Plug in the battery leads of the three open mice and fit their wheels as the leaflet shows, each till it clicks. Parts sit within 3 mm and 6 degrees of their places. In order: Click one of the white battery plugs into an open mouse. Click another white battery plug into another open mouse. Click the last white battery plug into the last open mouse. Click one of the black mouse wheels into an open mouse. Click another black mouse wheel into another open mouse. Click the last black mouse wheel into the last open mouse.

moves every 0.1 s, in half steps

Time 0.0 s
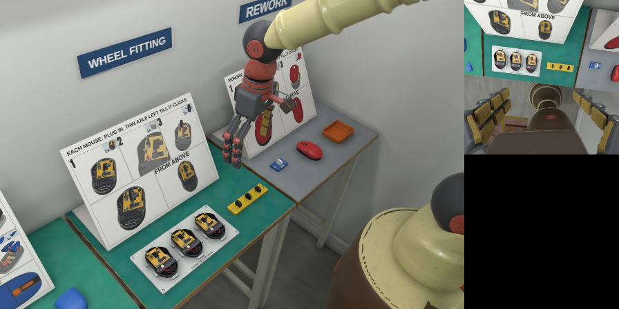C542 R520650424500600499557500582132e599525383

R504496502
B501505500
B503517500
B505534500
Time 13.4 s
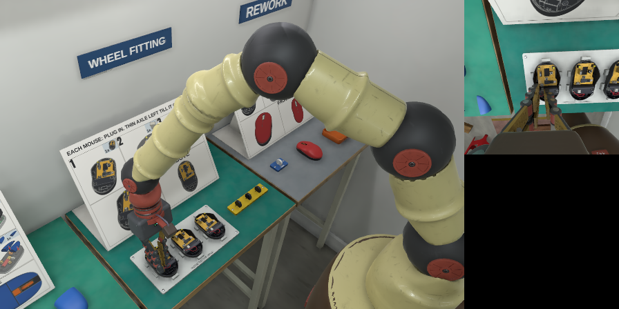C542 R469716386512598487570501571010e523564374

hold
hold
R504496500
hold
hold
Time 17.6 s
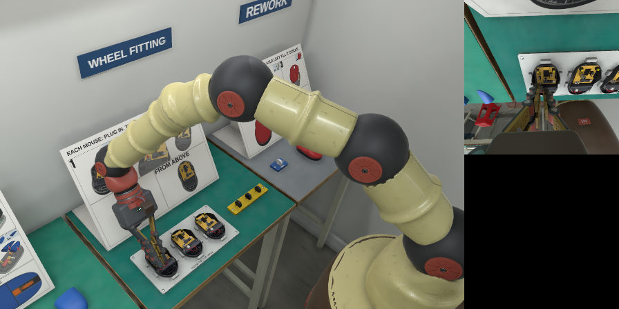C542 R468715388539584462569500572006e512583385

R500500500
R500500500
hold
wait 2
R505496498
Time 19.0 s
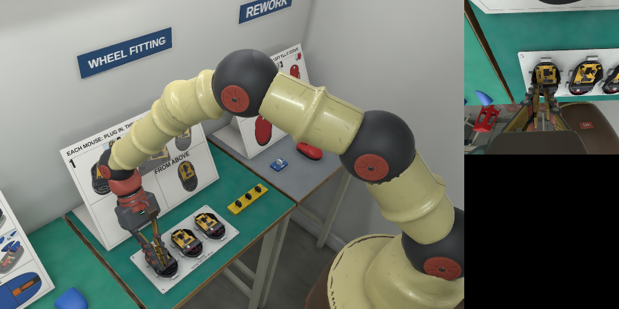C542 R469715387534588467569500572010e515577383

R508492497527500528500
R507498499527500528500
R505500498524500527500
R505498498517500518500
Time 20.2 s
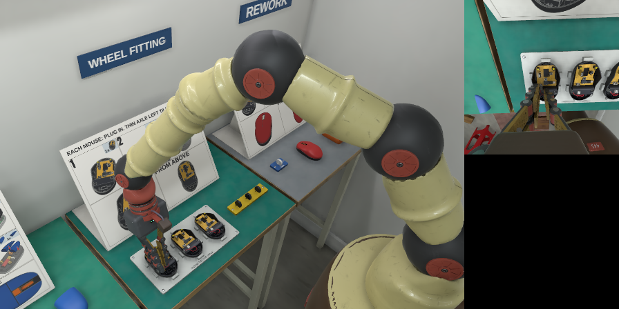C542 R469716387519596481569501572010e520568377

hold
hold
R502498501
R502498501
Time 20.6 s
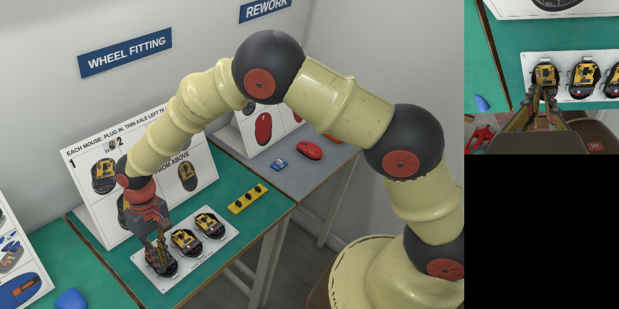C542 R470716387519596481569501572010e520568377

R501500498
hold
hold
hold
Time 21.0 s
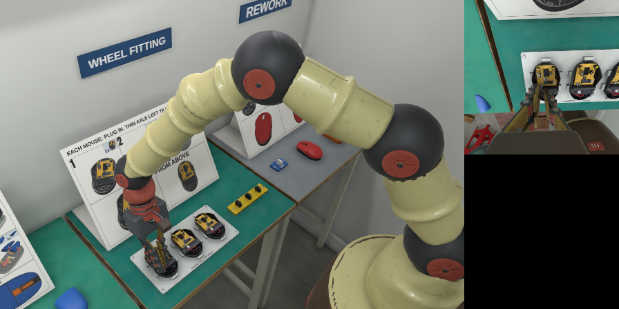C542 R470716386519596481569501572010e520568377

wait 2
R502500501500502500495
R502500501500502500495
R502500501500500500495
hold
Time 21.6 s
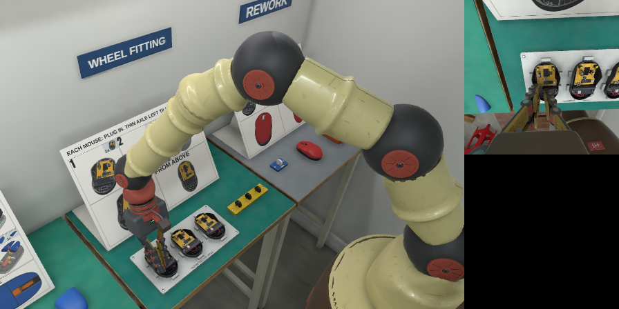C542 R469717386520596480570500572009e520569377

hold
hold
R504498500
hold
hold
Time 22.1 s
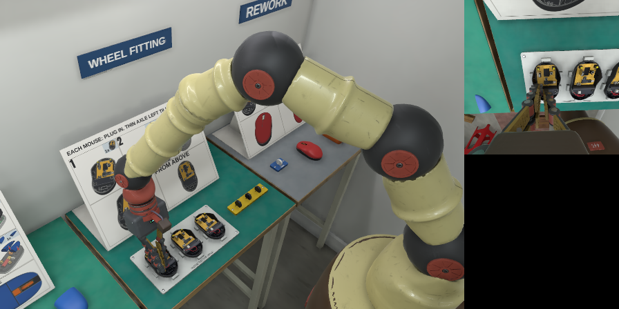C542 R469717386520596480570501572006e520568377

R501492503496500494500
R498488504488498487500
R495490507482498482500
R495496507479498478500
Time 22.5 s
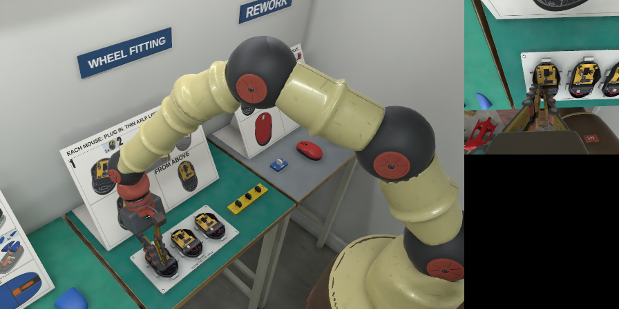C542 R469715387527593474569500572006e517573380

R495498507479500478500
R496500505479500478500
R498498504486500486500
hold
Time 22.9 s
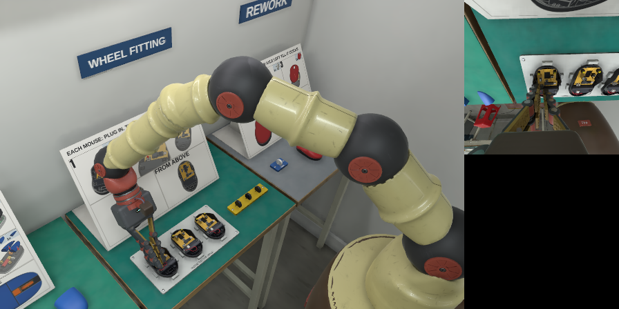C542 R467716388539584462569500573006e511584385

hold
hold
hold
hold
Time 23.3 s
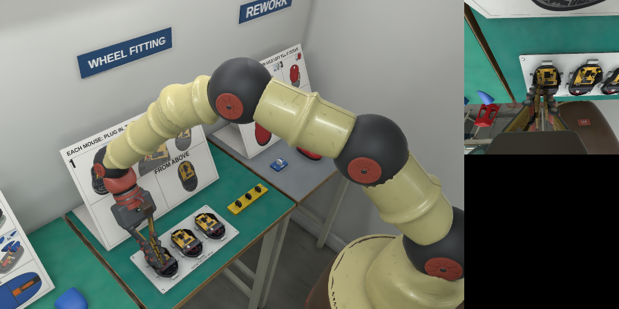C542 R468716388539584462569500573006e511584385

R502498501
R502500501
R504502502
R504502500
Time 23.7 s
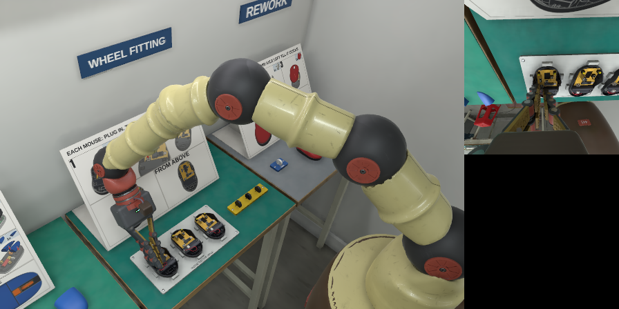C542 R467716388539584462569500573006e511584385

R505500498
R508500497
R505500498
R504500500
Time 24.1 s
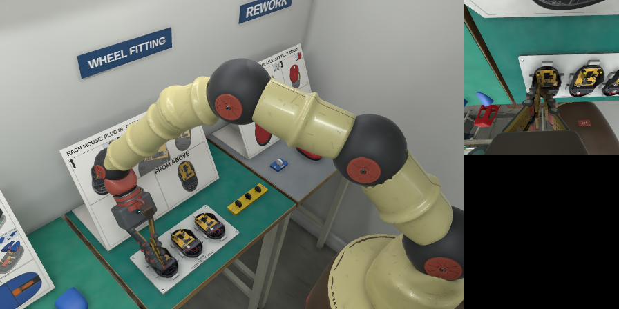C542 R468717388539584462569500573006e511584385

hold
hold
R501498503505498509500
R500498504508498516500
R498500506513498520500
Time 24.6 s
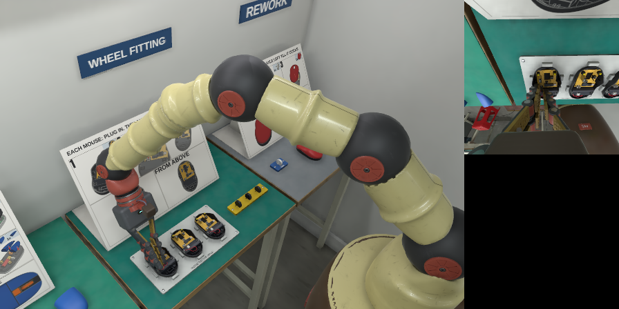C542 R468717388535587465568502573006e513581384

R498500506516500519500
hold
hold
R498498506502500501500
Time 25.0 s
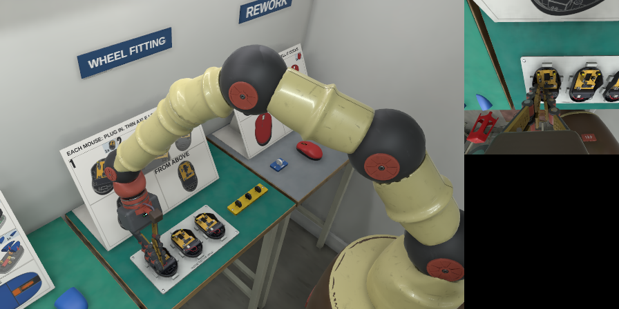C542 R468717388528592471568502573006e515577382

hold
hold
R498496504501500503504
hold
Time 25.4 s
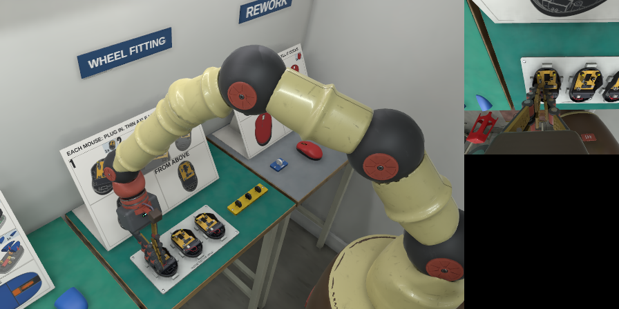C542 R467717388528592472568502573006e515576382

R504486502506500507500
R509468499514500514500
R525462502520500521500
R542468515524502525500
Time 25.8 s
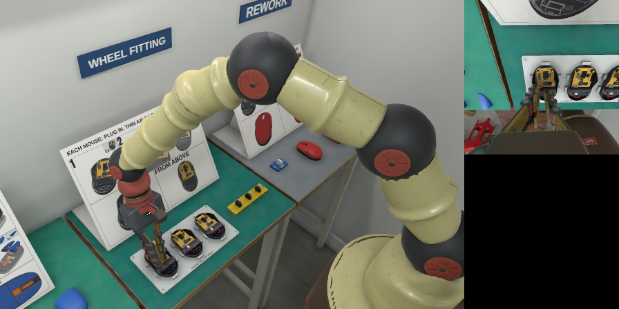C542 R469714389521595479568502574010e521568379

R554484526526502526500
R557490536527502528500
R557494536528502526500
R559494537528504526500
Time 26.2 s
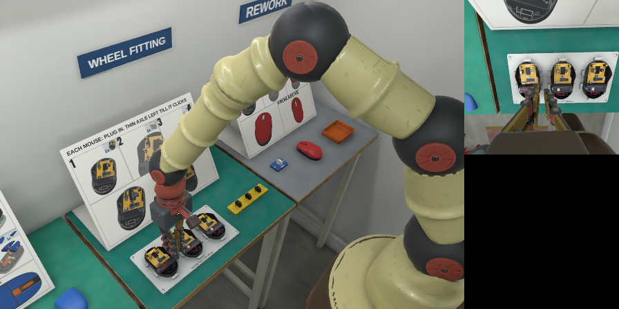C542 R480712395502600497569501573010e534555375

R553502530526504526500
R542514524523502522500
R525520512518500518500
hold
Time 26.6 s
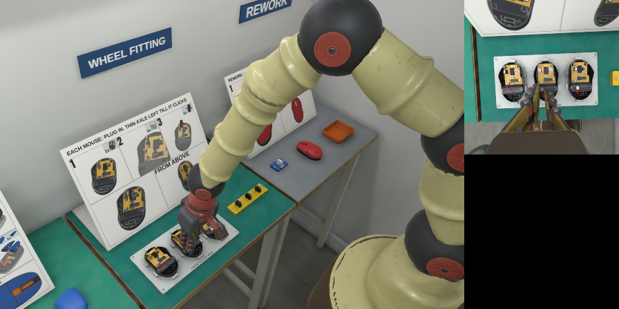C542 R488714400486598512570501572010e542552373

hold
hold
R504498502
hold
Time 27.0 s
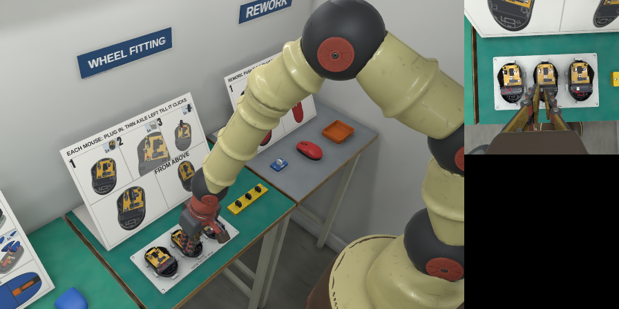C542 R488715400485598514570501572010e542553372

hold
R504496500
hold
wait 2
R503500499
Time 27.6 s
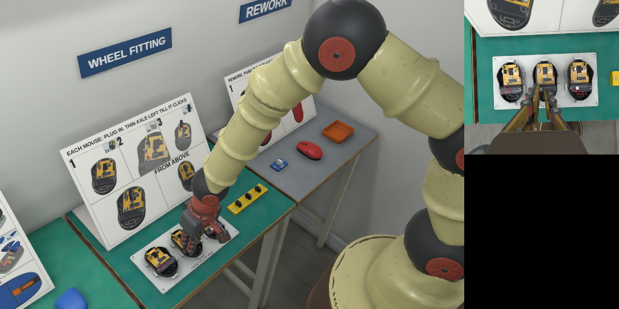C542 R488715400485598514570501572010e543553372

R503504499
R504508500
R504506502
R504504500500502500500
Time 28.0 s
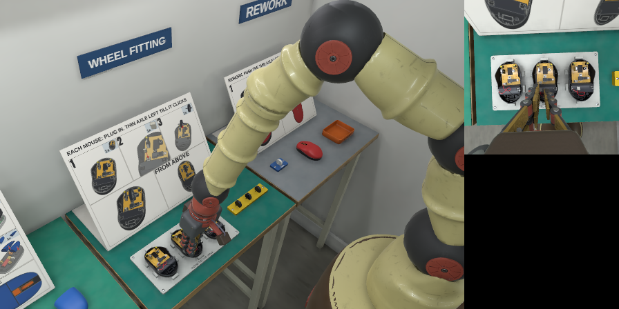C542 R488716400485598514570501572010e542554372

hold
hold
hold
R502500501500498500500
R502502501500496500495
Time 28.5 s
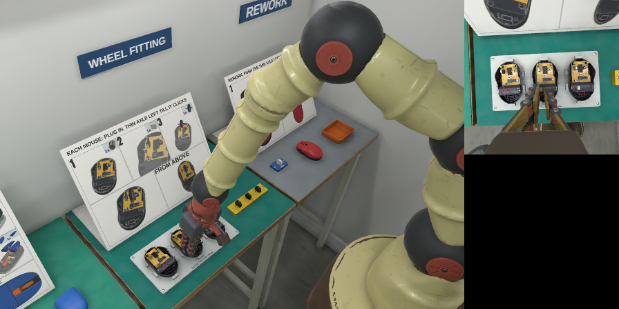C542 R488716399485598514570501571010e542554372

R502502501500496500495
R502500501500498500495
hold
hold
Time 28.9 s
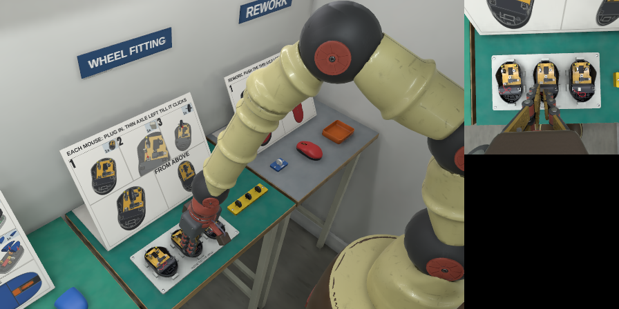C542 R488717399484598514569501573005e542554373

hold
R506498502499502497500
R502494505493502491500
R500490506485500483500
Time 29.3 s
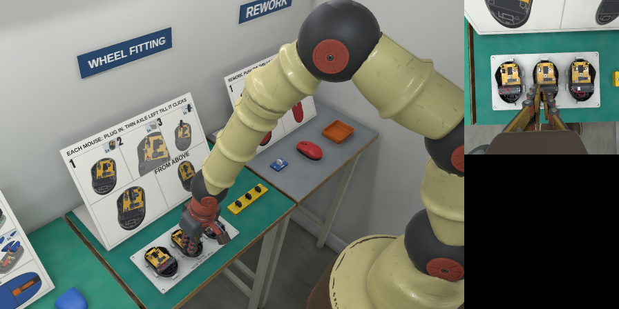C542 R488716400487598512569500572005e540554374

R494492509477500476500
R493496506474500474500
R494496504474500474500
R496494505474500474500
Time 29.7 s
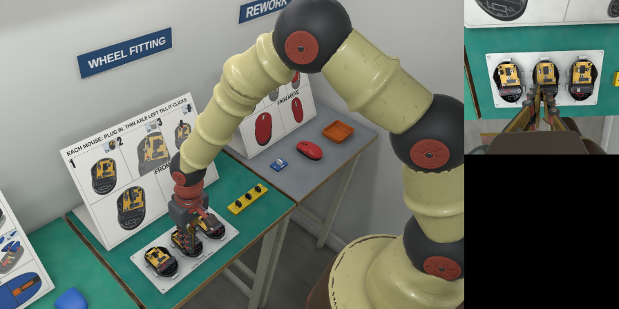C542 R487716401504600496569500572005e533556381

R496496505474502474500
R495498507474502474500
R495500507474500474500
R494500509474500474500
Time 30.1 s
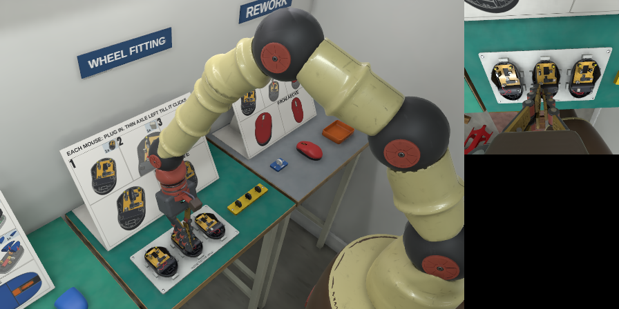C542 R485716402521595479570501572004e526564388

R495502507476500475500
R495502507476502475500
R498500504483500482500
R501498503492500493500
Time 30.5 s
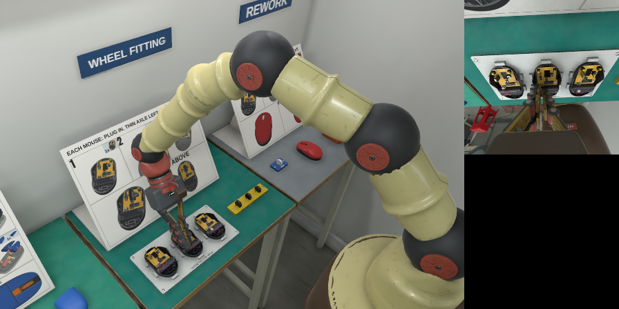C542 R484716403536586464570500571003e520576394

hold
R504496500
hold
hold
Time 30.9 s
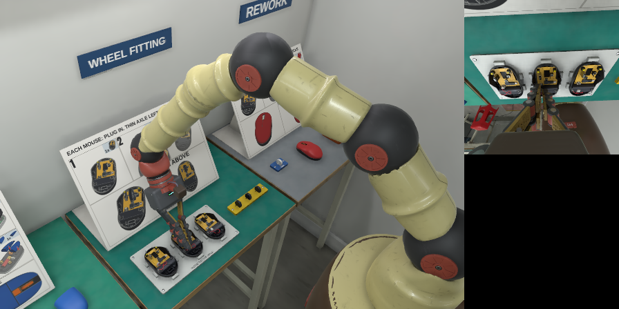C542 R484716403536586464570501571003e519577395

hold
R499498502
R499498502
hold
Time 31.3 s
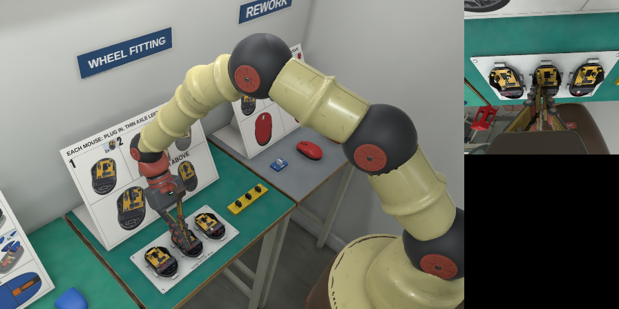C542 R483716403536586464570501571003e519577395

hold
R504498502500498500500
hold
R504498502
R504498502500500500504
hold
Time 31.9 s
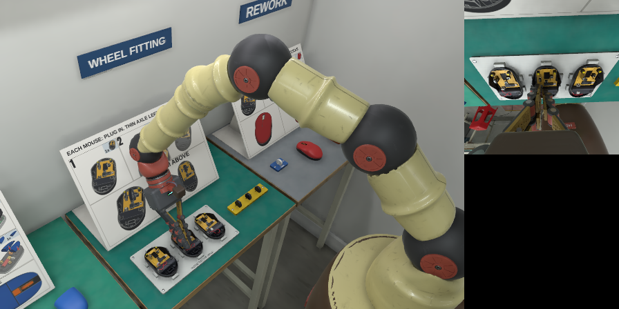C542 R484717404537586464569500572003e519578395

R503498499501500503500
R505492498509500510500
R509486495518500518500
R509486493523500524500
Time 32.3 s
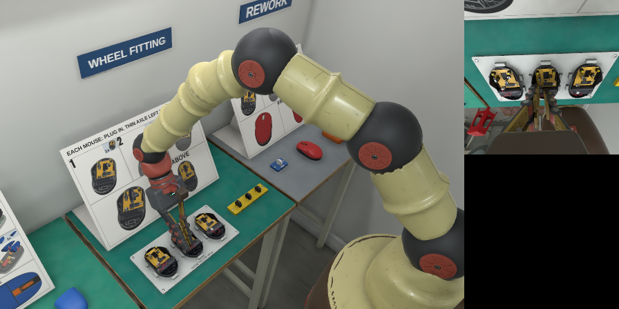C542 R484716403532590469569500572010e522572392

R510490491524498527500
R509496495524500527500
R507498494523500524500
R506498496516500515500
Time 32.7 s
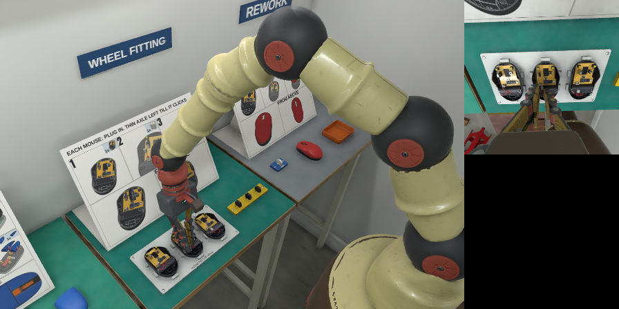C542 R485716402515598484569501572010e529561385

hold
hold
hold
hold
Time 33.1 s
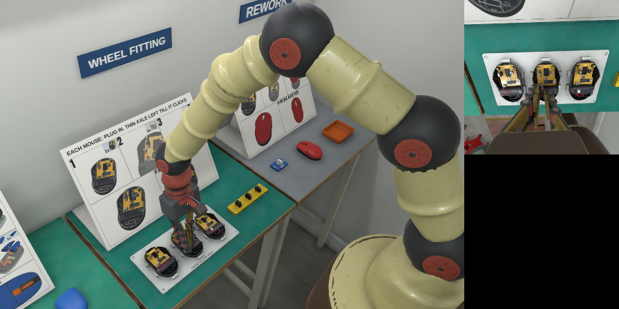C542 R485716402513598487569500572010e530560384

hold
R505494498
hold
hold
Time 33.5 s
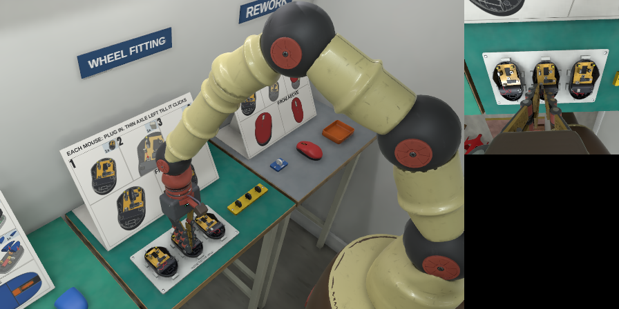C542 R486715401513598487569500572010e530559384

hold
R505498504496492498500
R506500507494484498500
R504502506494486498500
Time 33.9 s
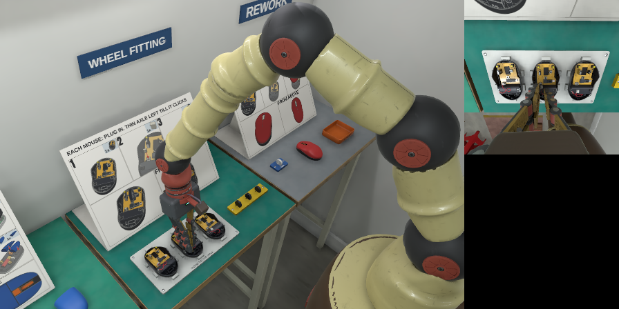C542 R486716402514598486565501576010e530560385

R504504502
hold
hold
hold
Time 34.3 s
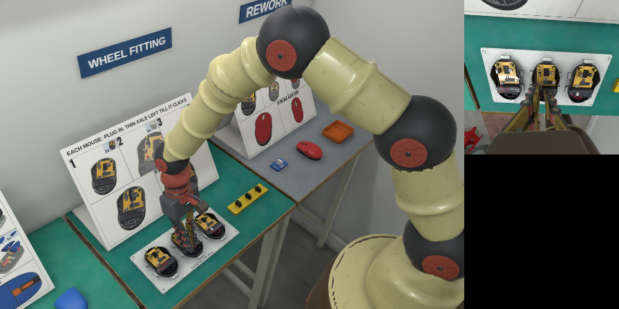C542 R486716402515598485563502577010e529561385

hold
hold
hold
R502498501
R500498500
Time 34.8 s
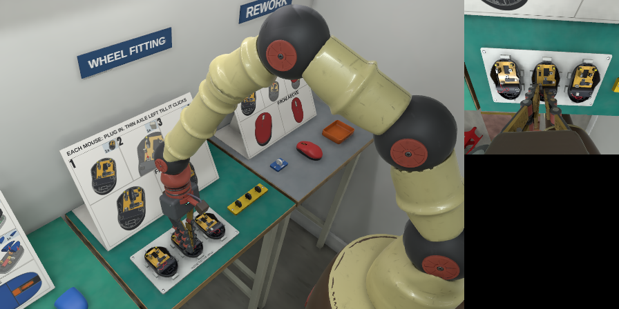C542 R486716402515598485563502577010e529561385

hold
hold
hold
R504498502499500502495
